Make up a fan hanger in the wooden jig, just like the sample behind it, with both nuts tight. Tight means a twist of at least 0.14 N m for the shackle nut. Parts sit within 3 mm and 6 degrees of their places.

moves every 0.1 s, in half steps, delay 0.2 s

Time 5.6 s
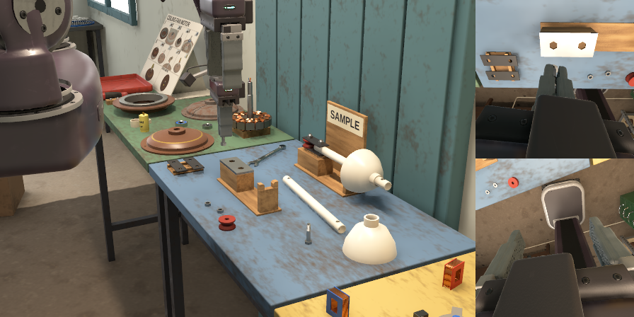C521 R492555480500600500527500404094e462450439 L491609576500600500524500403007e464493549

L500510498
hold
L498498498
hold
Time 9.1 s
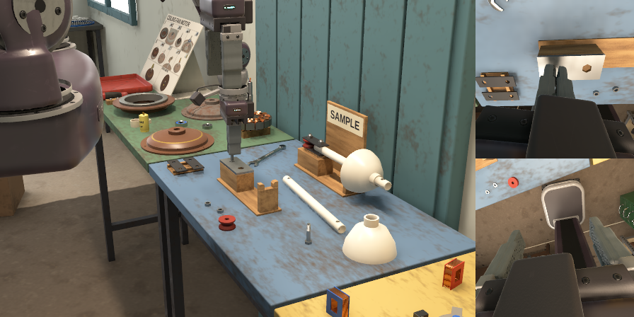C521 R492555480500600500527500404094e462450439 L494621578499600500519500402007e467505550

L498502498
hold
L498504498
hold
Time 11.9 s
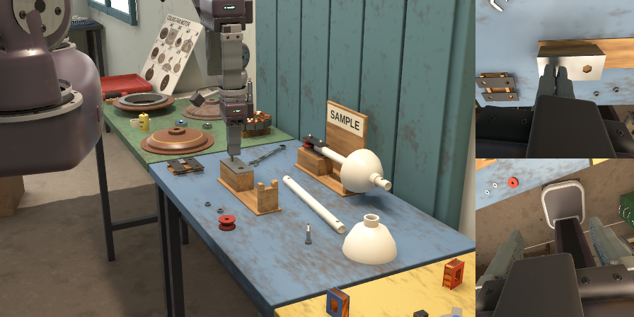C521 R492555480500600500527500404094e462450439 L494621578500600500519500402007e467506550

L500502500
L502502498
hold
L501502496
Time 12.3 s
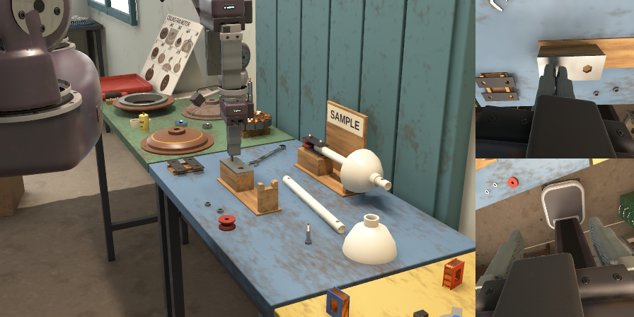C521 R492555480500600500527500404094e462450439 L494621578499600500519500402007e467506551

L501502494
hold
hold
L497500493
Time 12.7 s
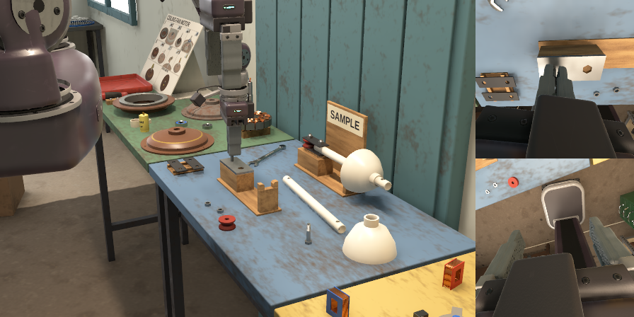C521 R492555480500600500527500404094e462450439 L494621578499600500519500402007e467506550

hold
L499502496
hold
hold
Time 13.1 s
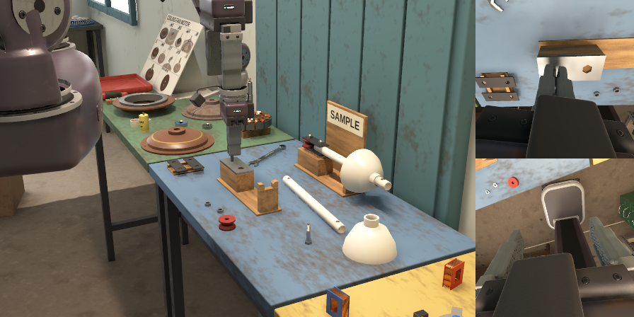C521 R492555480500600500527500404094e462450439 L494621578499600501519501402007e467506550

L499502496
L499502496500502498500
L498502498500504500500
L499504496498500500500
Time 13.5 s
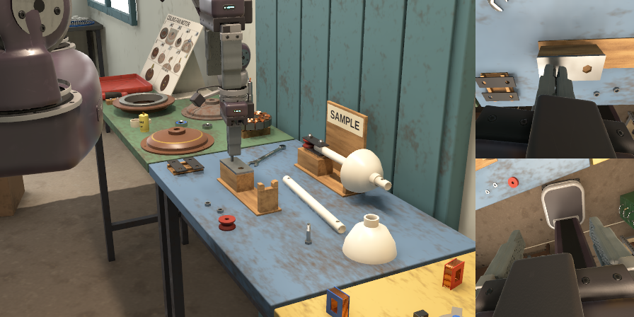C521 R492555480500600500527500404094e462450439 L494621578499600500519501402007e467506550

L499502496498494500500
L498502498500492498500
L500502498500498500500
L501502496500506500500
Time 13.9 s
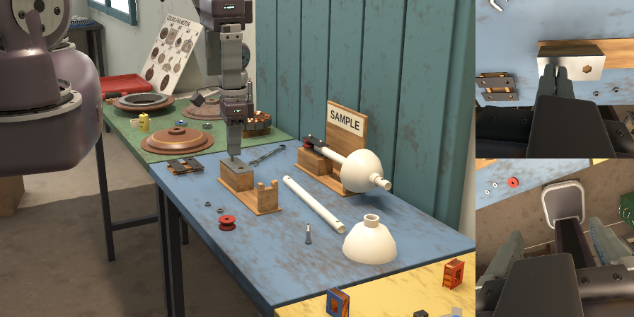C521 R492555480500600500527500404094e462450439 L494621578499600500520500402007e467506550

L499502496500508500500
L499502496500502498500
L499502496500494498500
L499502496500492500500
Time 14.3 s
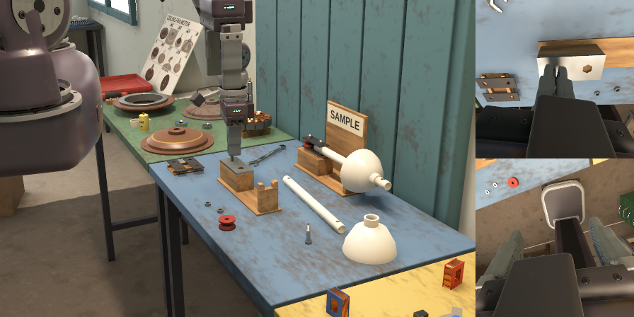C521 R492555480500600500527500404094e462450439 L494621578499600500518500402007e467506550

L499502496500498500500
L499502496498504500500
L499504496498508500500
L497502497500504500500
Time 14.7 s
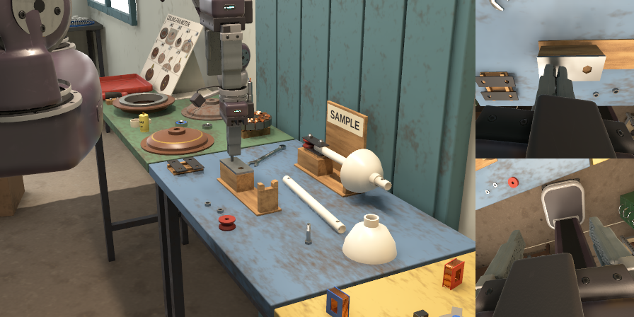C521 R492555480500600500527500404094e462450439 L494621578499600501520501402007e467506550

L497502497500496500500
L498502498500492500500
hold
L498504500500502500500
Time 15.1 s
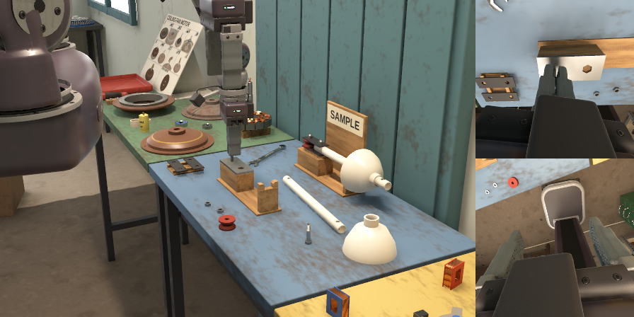C521 R492555480500600500527500404094e462450439 L494621578499600500520500402007e467506550

L498502500500508500500
L500502498
L500502498500498500500
L500502498500494498500
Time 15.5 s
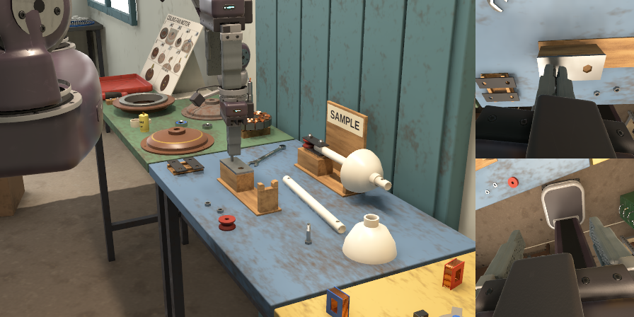C521 R492555480500600500527500404094e462450439 L494621578499600500518500402007e467506550

L501502496500494498500
L501502496500500500500
L501502496500506500500
L501502494500506498500
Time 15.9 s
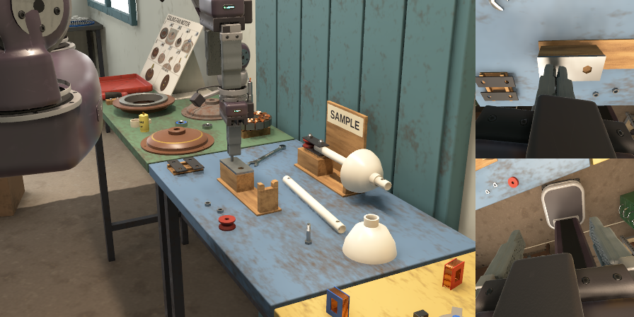C521 R492555480500600500527500404094e462450439 L494621578499600500521500402007e467506550

L499502494500500498500
L499502494500494500500
L497502493498494500500
hold
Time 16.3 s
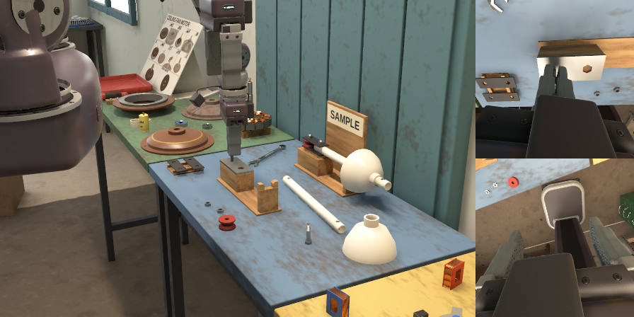C521 R492555480500600500527500404094e462450439 L494621578499600501519501402007e467506550

L497502495498504500500
L495502495500508500500
L495502497500504500500
L497502497500496500500
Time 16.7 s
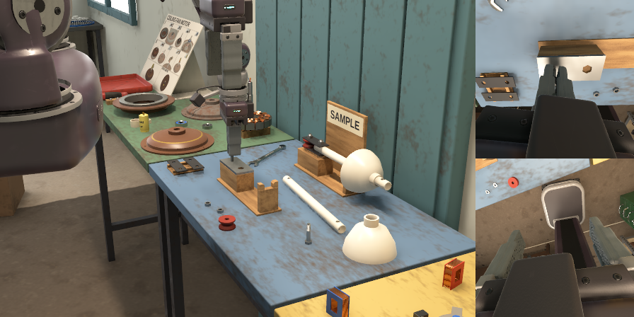C521 R492555480500600500527500404094e462450439 L494621578499600500518500402007e467506550

L496504499500492500500
hold
L498502502500502500500
L500502500500508502500
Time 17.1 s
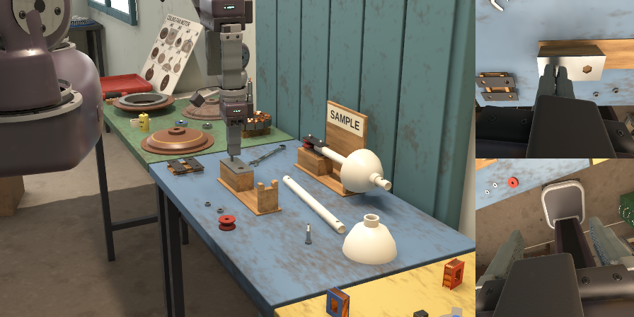C521 R492555480500600500527500404094e462450439 L494621578500600500521500402007e467506550

L500504500
L500504500500498500500
L500502498500492498500
hold
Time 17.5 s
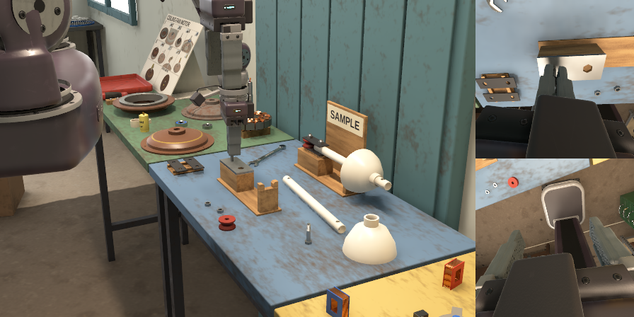C521 R492555480500600500527500404094e462450439 L494621578499600500518500402007e467506550

L503502497502502500500
L501502496500506500500
L498502498500506498500
L499500496500500498500
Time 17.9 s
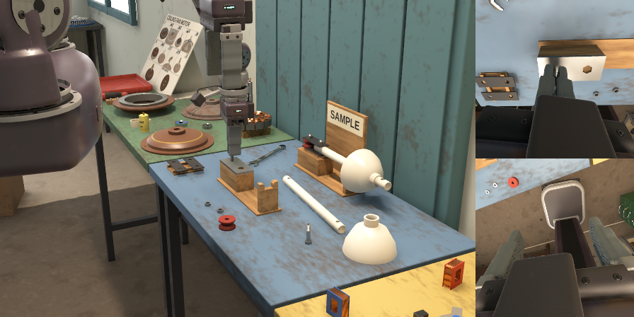C521 R492555480500600500527500404094e462450439 L494621578498600500519500402007e467506550

L501502496500494500500
L500502498500494500500
L498502498500498498500
L499502496500504498500
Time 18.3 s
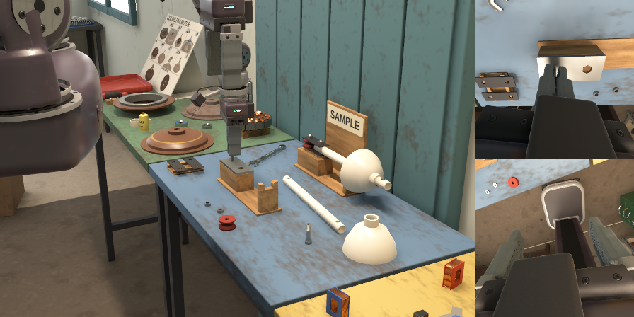C521 R492555480500600500527500404094e462450439 L494621578499600500520500402007e467506550

L501500496500506500500
L498502498
L498502498500496498500
L500502498500492498500
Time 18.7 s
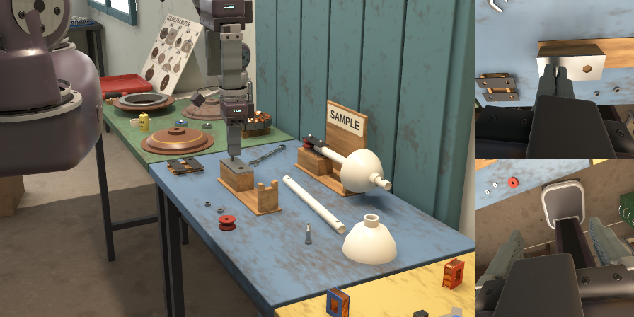C521 R492555480500600500527500404094e462450439 L494621578499600500518500402007e467506550

L500502498500496500500
L498502498500504500500
L500502498500508500500
hold
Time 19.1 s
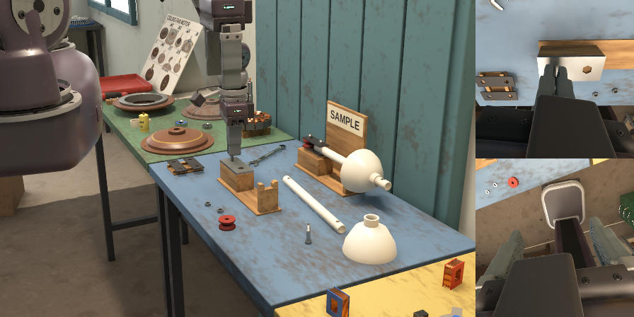C521 R492555480500600500527500404094e462450439 L494621578499600500521500402007e467506550

L500502498500498498500
L501502496500492498500
hold
L500502498500502500500
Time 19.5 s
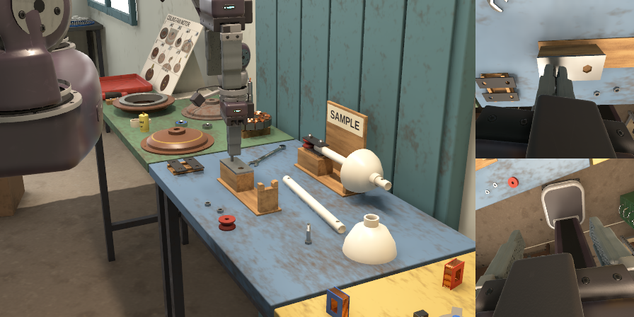C521 R492555480500600500527500404094e462450439 L494621578499600500518500402007e467506550

L501502496500508498500
L499502494
L499502496500498500500
L499502496498494500500
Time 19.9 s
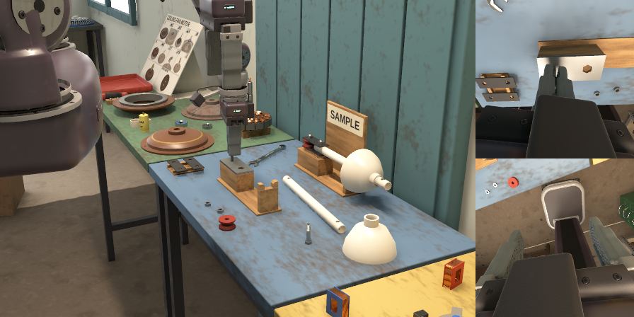C521 R492555480500600500527500404094e462450439 L494621578499600501518501402007e467506550

L499502496498494500500
L497502495500500500500
L497502497500506500500
hold
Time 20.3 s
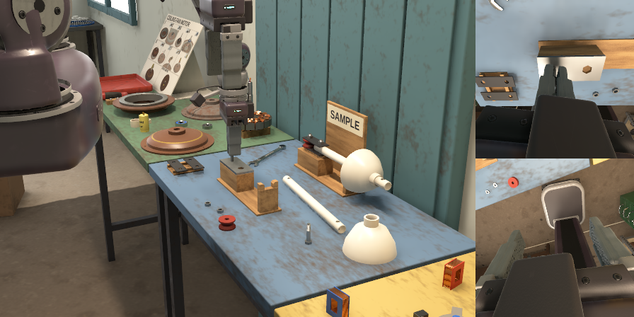C521 R492555480500600500527500404094e462450439 L494621578499600500521500402007e467506550

L497502497500500500500
L498502498500494500500
L498504500500494500500
L498502500500498500500
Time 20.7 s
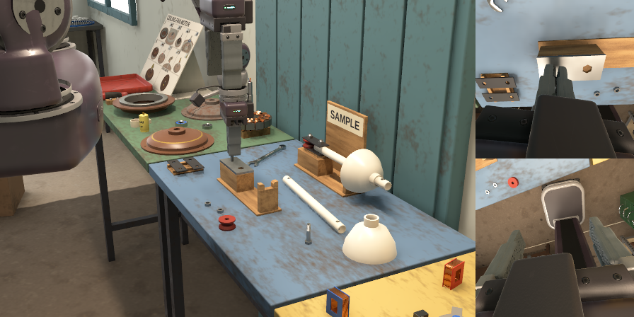C521 R492555480500600500527500404094e462450439 L494621578500600500519500402007e467506550

L498502500500504500500
L500502498500508500500
L502504498500504500500
L500502498502496498500
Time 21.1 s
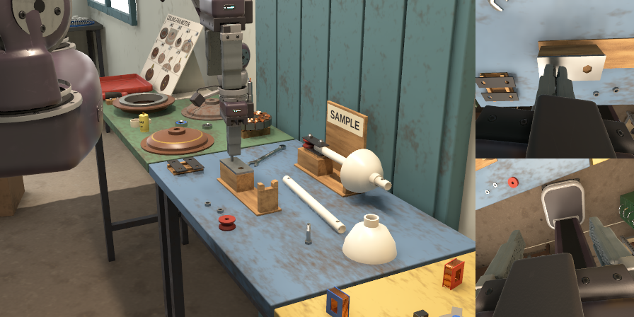C521 R492555480500600500527500404094e462450439 L494621578499600500519500402007e467506550

L501502496502492498500
L501502494
L501502494498504500500
L501502496498508498500
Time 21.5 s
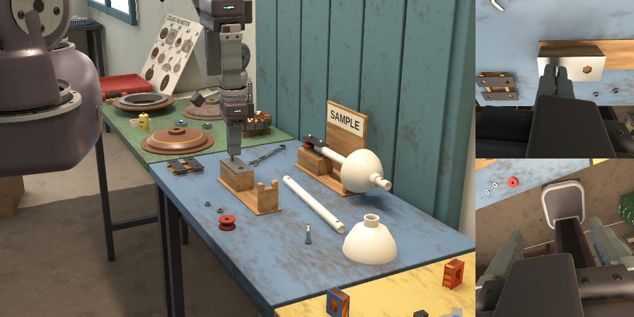C521 R492555480500600500527500404094e462450439 L494621578499600501520501402007e467506550

L499502494
L497502493500498500500
L497502493500492500500
hold
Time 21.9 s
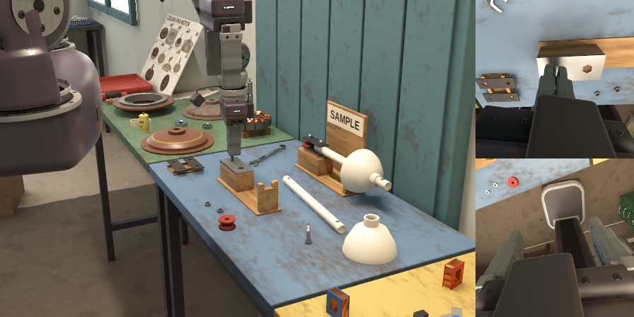C521 R492555480500600500527500404094e462450439 L494621578500600501518501402007e467506550

L495502495498502500500
L495502497498506500500
L497502495
L497504497500500500500
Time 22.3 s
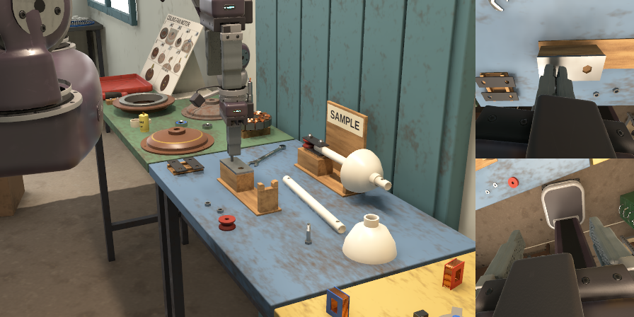C521 R492555480500600500527500404094e462450439 L494621578500600500519500402007e467506550

L497504497500494500500
L498502498
L498502498500500502500
L498504498500506500500
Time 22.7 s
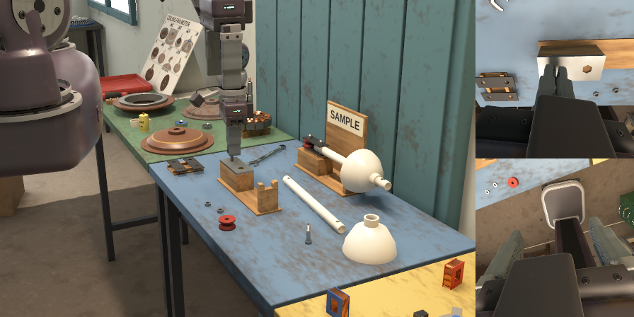C521 R492555480500600500527500404094e462450439 L494621578500600500520500402007e467506550

L498504498500506500500
L498502498500502500500
L498502498500496500500
L498502498500492500500
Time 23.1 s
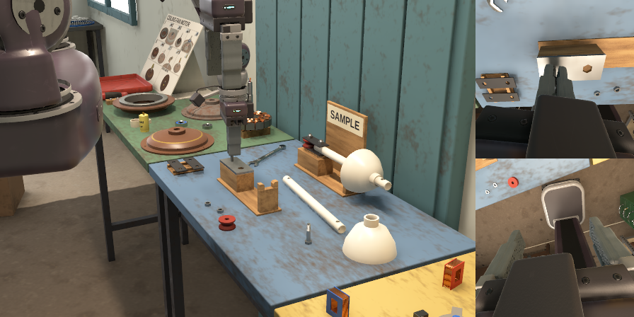C521 R492555480500600500527500404094e462450439 L494621578499600500518500402007e467506550

L499502496500496500500
L497502495500504500500
L498502498500508500500
L499502496500504500500
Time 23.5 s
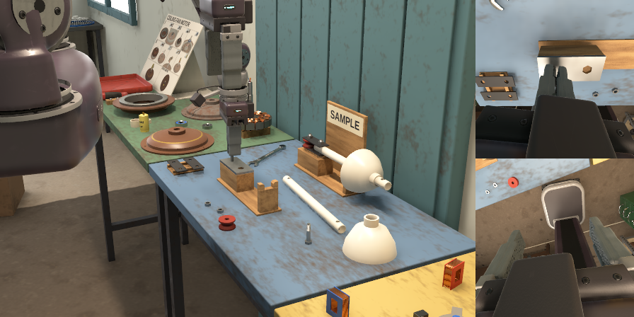C521 R492555480500600500527500404094e462450439 L494621578499600500520500402007e467506550

L497504495500496500500
L497502495500492500500
L497502497500496500500
L497502497500502500500
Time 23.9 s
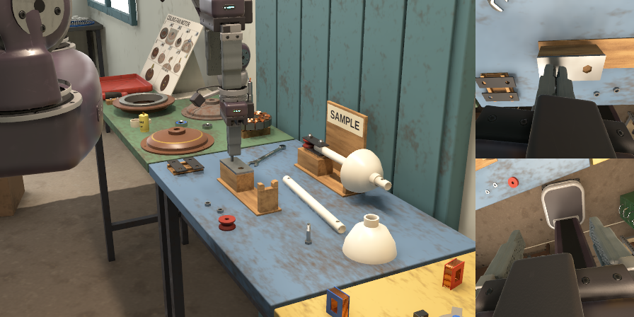C521 R492555480500600500527500404094e462450439 L494621578499600500520500402007e467506550

L497504495500508500500
L497504497
L497502497500500500500
L498502500500492500500
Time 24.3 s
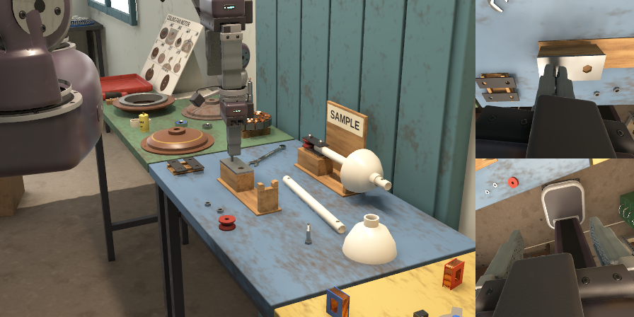C521 R492555480500600500527500404094e462450439 L494621578500600500518500402007e467506550

L498504498
L498504498500500500500
L498502498500506500500
L498502498500506500500
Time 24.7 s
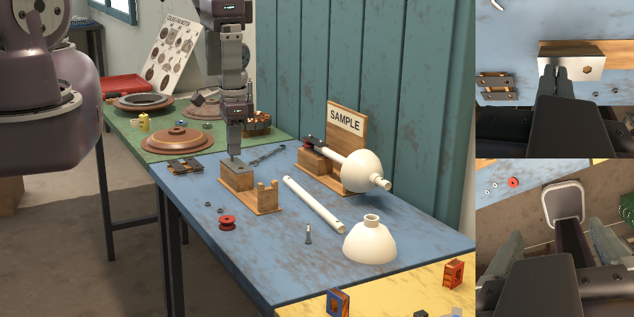C521 R492555480500600500527500404094e462450439 L494621578499600500521500402007e467506550

L501502496500502500500
L501502496500496500500
L499502496500494500500
L499502494500498498500
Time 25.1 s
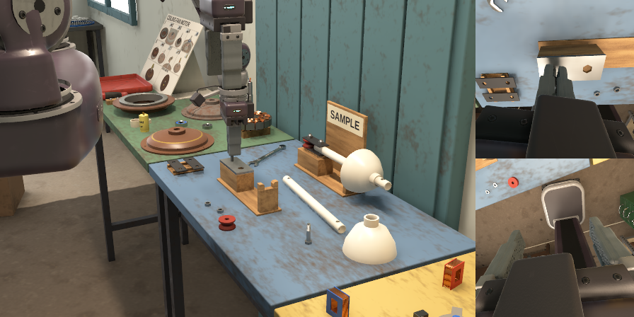C521 R492555480500600500527500404094e462450439 L494621578499600500519500402007e467506550

L499502494500504498500
L499502496500506500500
L497504495
L497502493498496500500
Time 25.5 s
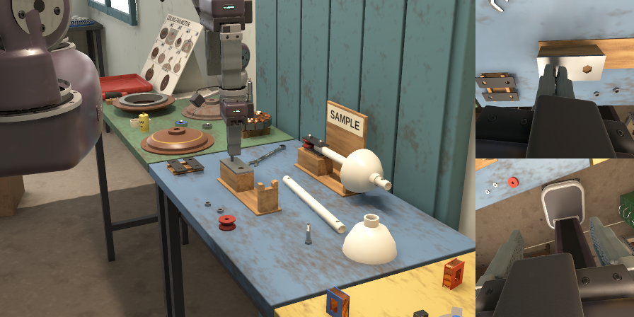C521 R492555480500600500527500404094e462450439 L494621578500600501518501402007e467506550

L497502493498494500500
hold
hold
L498498498500500500500
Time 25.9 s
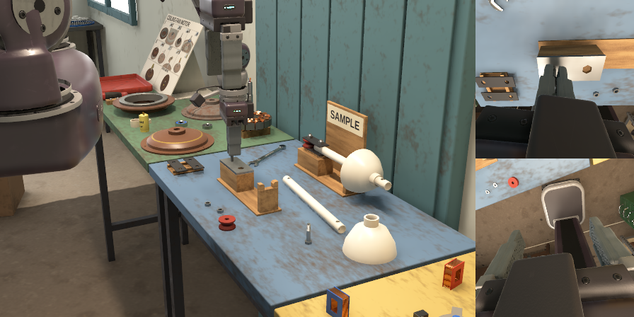C521 R492555480500600500527500404094e462450439 L494621578500600500520501402007e467506550

hold
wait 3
L499498496500500500520
hold
hold
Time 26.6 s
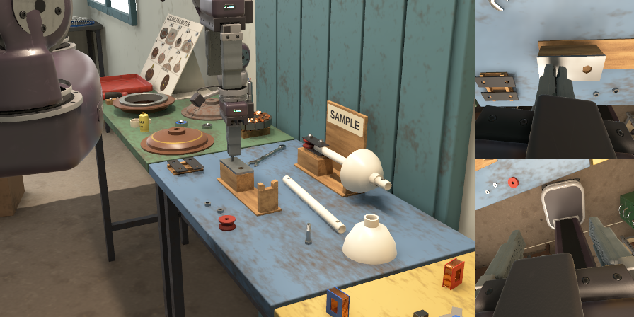C521 R492555480500600500527500404094e462450439 L494621578499600500520500402007e467506550

hold
hold
hold
R505500487 L498490498
R512502472 L497482497500502500500
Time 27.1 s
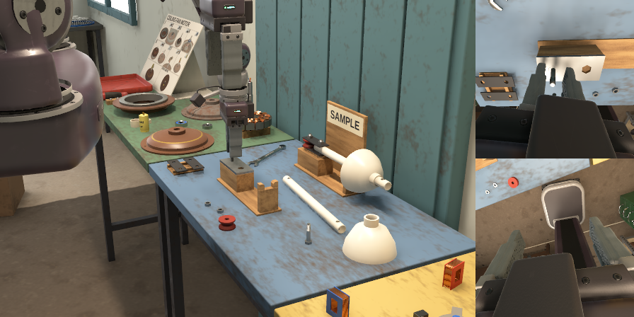C521 R492555480500600500527500404094e462450439 L494621578499600500520500402027e467506550

R521506453 L497468495
R528508439 L499454494
R535508426 L503442486
R539510418 L508438473
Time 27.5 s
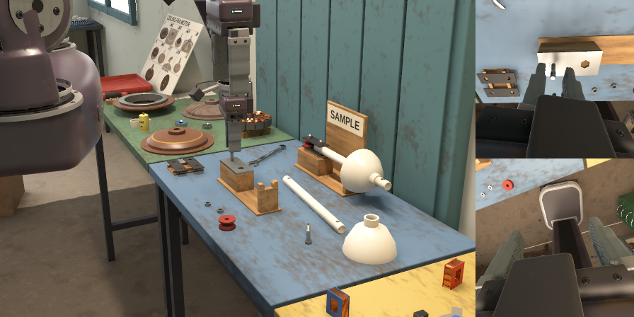C521 R495556474500600500527500404094e464449437 L494617578499600500519500402027e466503550

R539512418 L522452449500498500500
R539512418 L534468430
R536514420 L537486418498498500500
R536514420 L537498416498496500500
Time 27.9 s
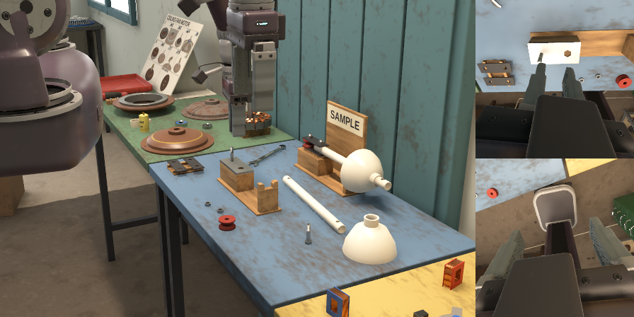C521 R504558458499600501527501404094e468448430 L497606570500600501520501402027e467492545

R539514418 L538502414
R538512420 L538502414
R535512424 L536502414500498500500
R532510431 L536502414
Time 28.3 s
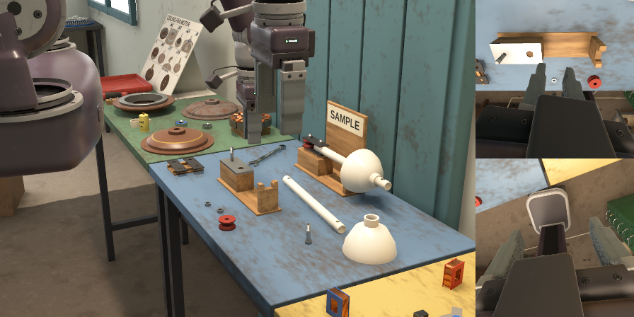C521 R512562441499600501527501404094e473449423 L506605553500600500522500402027e473489534

R526508446 L538502414498498498500
R518504465 L537502416498498498500
R508502483 L537504416498496500500
L538504414
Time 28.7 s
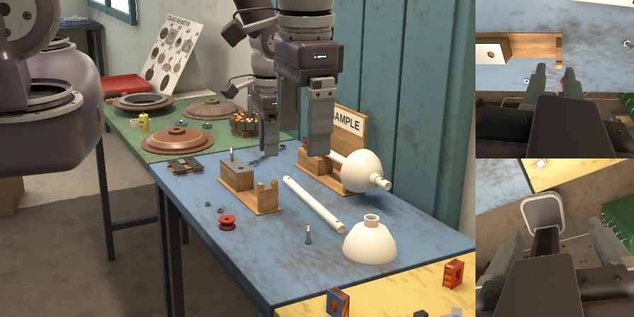C521 R519564429499600501527501404094e478451417 L514606535500600501523501403027e479489523

L536502414498498498500
L533502415498498498500
L535510418
L534522422
